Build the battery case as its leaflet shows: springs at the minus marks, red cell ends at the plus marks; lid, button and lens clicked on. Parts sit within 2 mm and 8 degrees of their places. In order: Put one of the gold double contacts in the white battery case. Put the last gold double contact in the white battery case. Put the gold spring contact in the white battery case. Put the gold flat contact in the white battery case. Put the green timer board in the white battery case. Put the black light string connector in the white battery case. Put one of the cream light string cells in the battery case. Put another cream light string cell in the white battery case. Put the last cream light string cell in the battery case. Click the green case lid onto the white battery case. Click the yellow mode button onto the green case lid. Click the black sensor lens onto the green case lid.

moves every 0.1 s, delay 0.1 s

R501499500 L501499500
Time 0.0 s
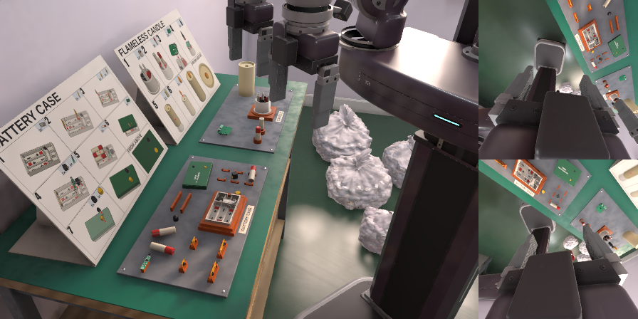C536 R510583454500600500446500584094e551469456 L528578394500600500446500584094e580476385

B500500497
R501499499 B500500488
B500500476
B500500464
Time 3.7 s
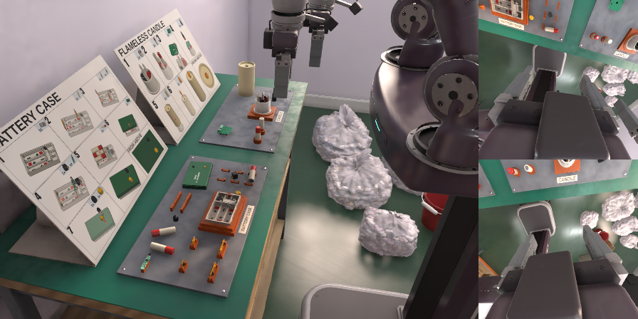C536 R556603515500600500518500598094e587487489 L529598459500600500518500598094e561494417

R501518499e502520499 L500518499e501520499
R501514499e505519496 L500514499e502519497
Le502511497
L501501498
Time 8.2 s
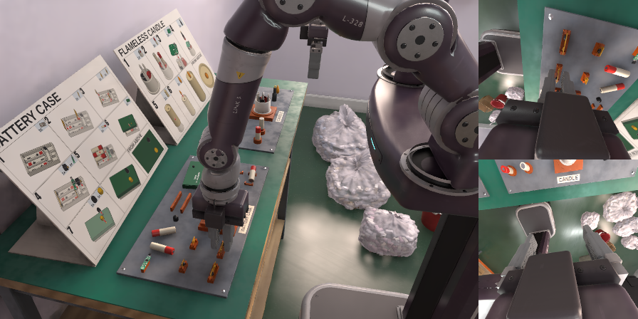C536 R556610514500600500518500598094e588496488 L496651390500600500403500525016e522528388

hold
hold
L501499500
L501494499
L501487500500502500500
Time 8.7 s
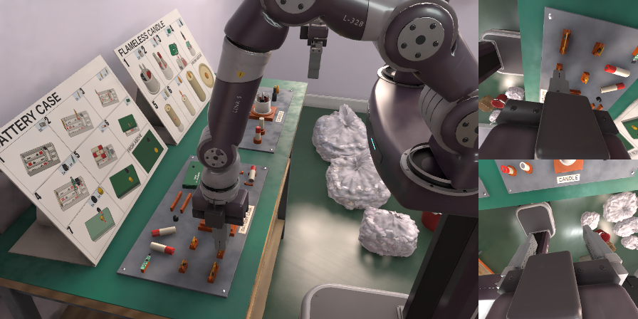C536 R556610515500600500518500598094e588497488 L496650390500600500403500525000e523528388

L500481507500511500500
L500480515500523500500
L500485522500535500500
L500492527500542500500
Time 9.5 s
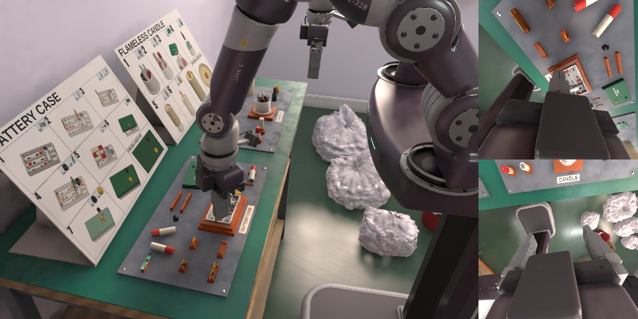C536 R556610515500600500518500598094e588497488 L496642404500600500449500586000e527523397

L501499528500544500500
L499500527501542500500
L500504522501530500500
L500507516501516500500
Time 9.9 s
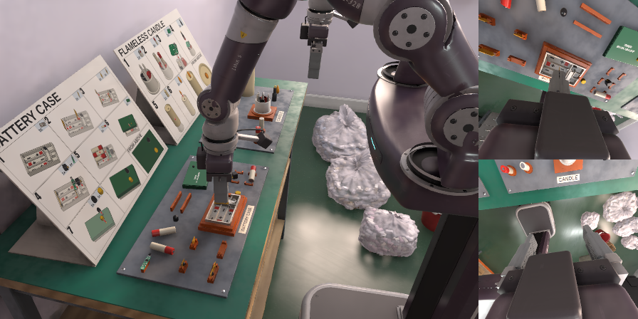C536 R556610515500600500518500598094e588496488 L495642416500600500510500600000e528524404

L501508508500506500500
L500507502
hold
hold
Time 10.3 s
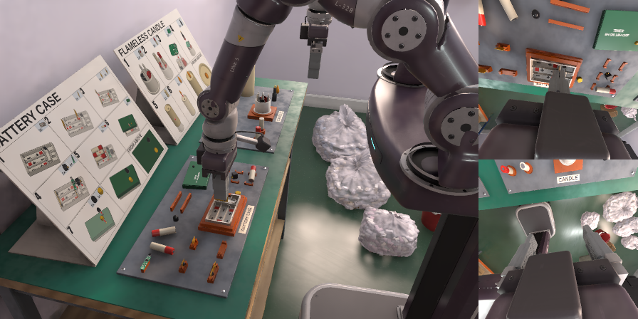C536 R556610515500600500518500598094e588496488 L495645420500600499524500597000e527528407

hold
L501499500
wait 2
L500500500501501500500
L500502500
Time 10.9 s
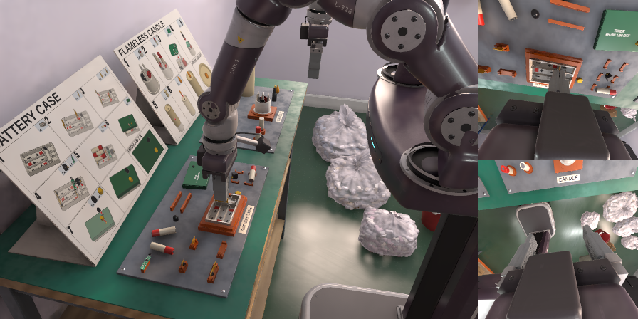C536 R556610515500600500518500598094e588496488 L495646421500600500524500597000e527528407

L501503500500500500500
L501503500
L501503500
L501504499
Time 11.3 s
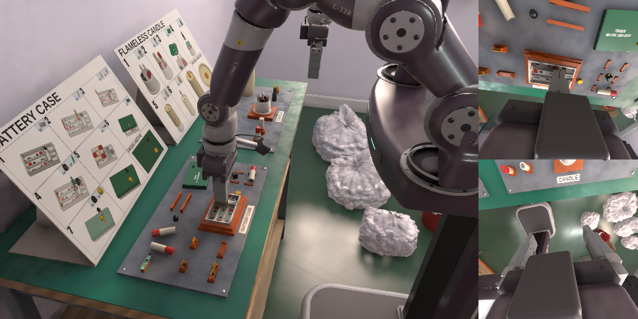C536 R556610515500600500518500598094e588496488 L495647421500600500525500597000e526529408

L501504499
hold
hold
hold
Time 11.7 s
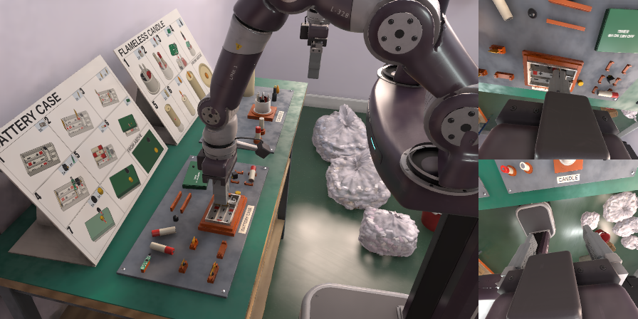C536 R556610515500600500518500598094e588496488 L495649421500600500525500597000e526530408

L501499499500500500514
L501499499500500500508
hold
hold
L500498500
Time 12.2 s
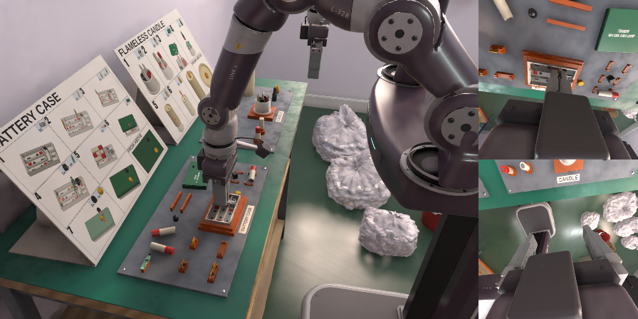C536 R556610515500600500518500598094e588496488 L495649421500600500525500597006e526530408

L500495500
L500490496500502500510
L501487489500506500500
L500487479500516500500
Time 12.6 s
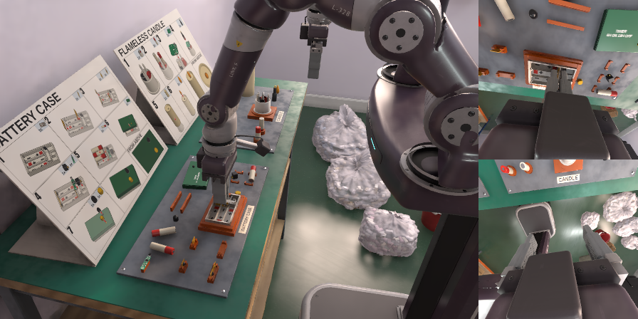C536 R556610515500600500518500598094e588496488 L495647420500600500526500597016e527529407

L500491468500529500500
L499495462500539500500
L499498461500542500500
L498499462500544500500
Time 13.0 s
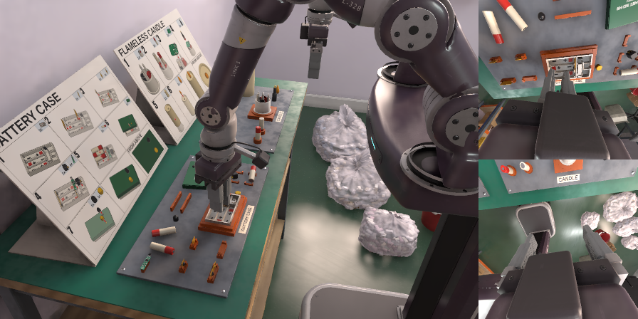C536 R556610515500600500518500598094e588496488 L495643409500600500559500581016e527525400

L499500462499544500500
L499500461499543500500
L498499460499543500500
L498499461500541501500
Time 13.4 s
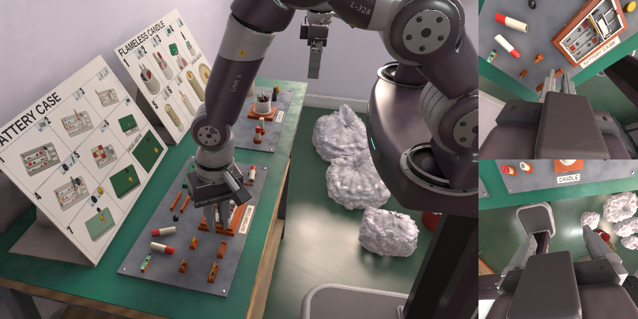C536 R556610515500600500518500598094e588496488 L494643393501600501595499531016e526524389

L498500462500537501500
L498502469499527500500
L499505478499515500500
L500507488
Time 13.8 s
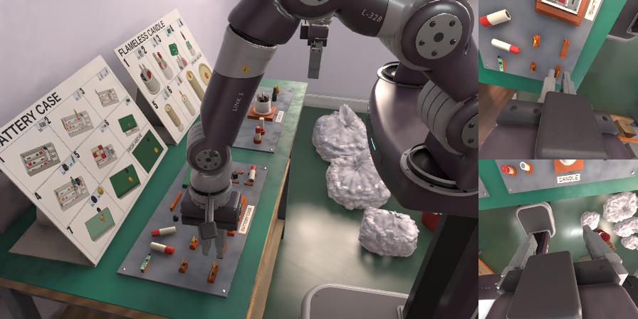C536 R556610514500600500518500598094e588496488 L493643378500600501598500480016e525524379

L500508496
L500505500
hold
L501500500
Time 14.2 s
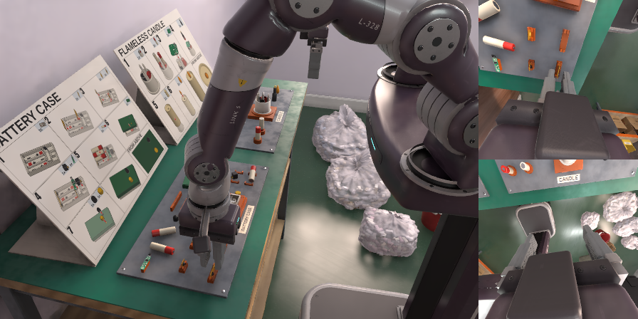C536 R556610514500600500518500598094e588496488 L493647375500600500597500476016e524527378

hold
hold
L501504500
L501509500
L501509500500501500500
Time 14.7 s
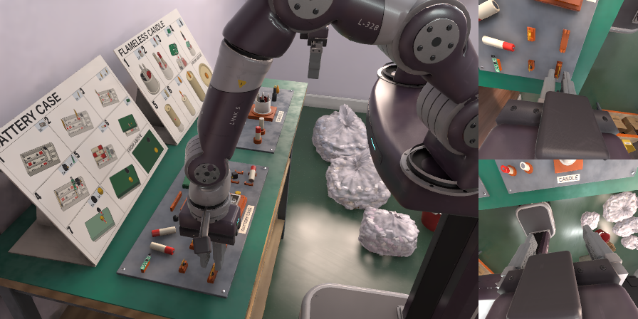C536 R556610514500600500518500598094e588496488 L493647375500600500597500476016e523527378

L501506500
hold
L501500500500500501484
hold
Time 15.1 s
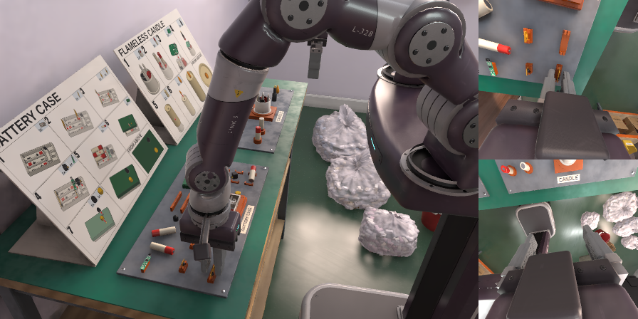C536 R556610514500600500518500598094e588496488 L493651375501600500597500475016e522530378

hold
hold
hold
L501494500
L501487501500498500500
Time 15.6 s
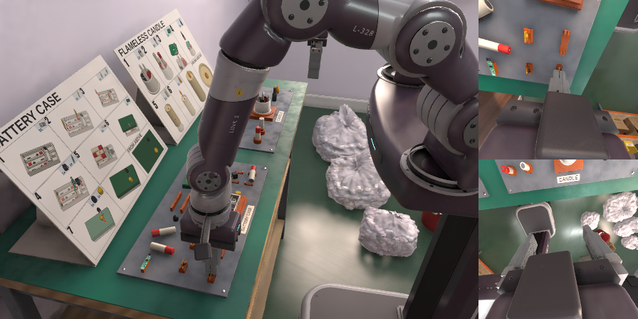C536 R556610514500600500518500598094e588496488 L493650375500600500597500475000e522530378

L501482507500488500500
L502480514500476500500
L503484521500465500500
L504490526500459499500
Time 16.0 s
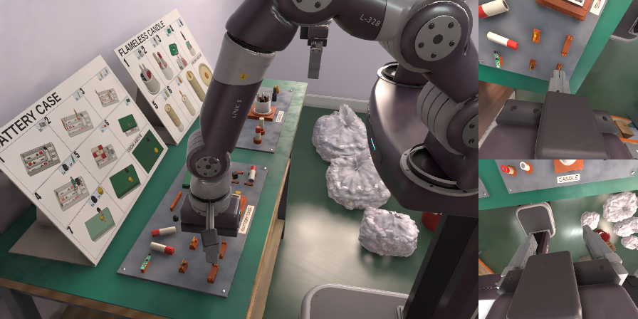C536 R556610514500600500518500598094e588496488 L493643379499600500600501498000e526524381

L503495528500456499500
Re500501500 L503497528500455500500e499497518
L503499528501454500500
L504501528501455500500
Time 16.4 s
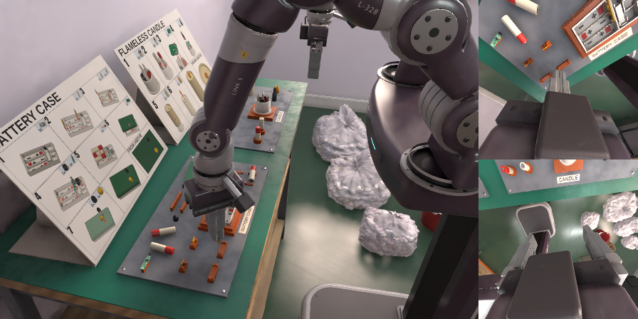C536 R556610515500600500518500598094e588497488 L494641390500600499586500551000e526522387

L503501529501456500500
L503501528500459500500
L503504523500470500500
L503507516501483500500
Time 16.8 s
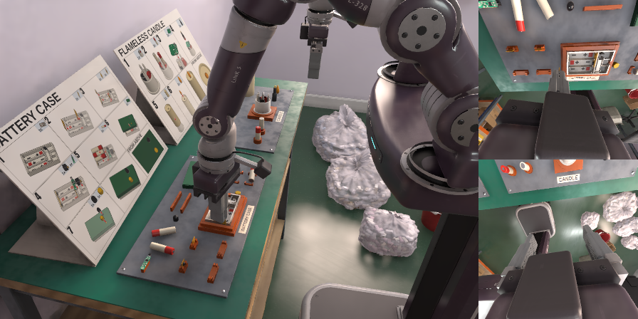C536 R556610515500600500518500598094e589497488 L495642403500600499534501594000e526524397

L502508508501493500500
L501507502
hold
hold
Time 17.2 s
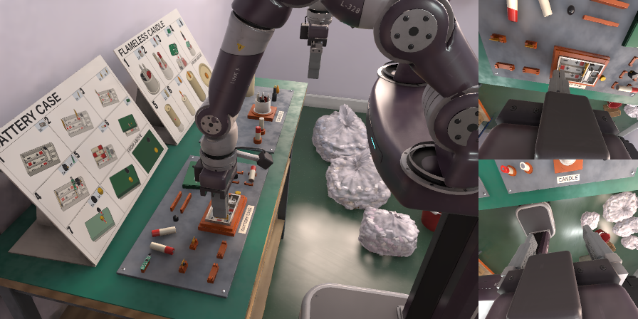C536 R556610515500600500518500598094e589497488 L495645406500600500524500597000e525526398

hold
hold
L501500500
L501501500
L502503500
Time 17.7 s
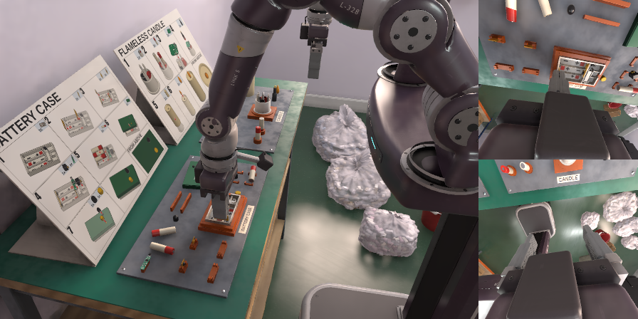C536 R556610515500600500518500598094e589497488 L495646406500600500525500597000e525526398

L501504499
L501504499
L501504499
L501504500
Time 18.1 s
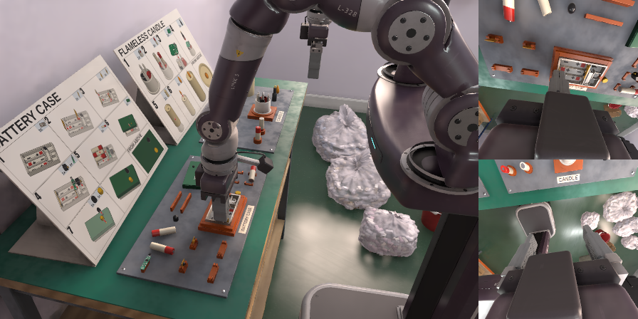C536 R556610515500600500518500598094e589497488 L496648406501600500525500597000e525527399

L501502500
hold
hold
L501500500500500501514
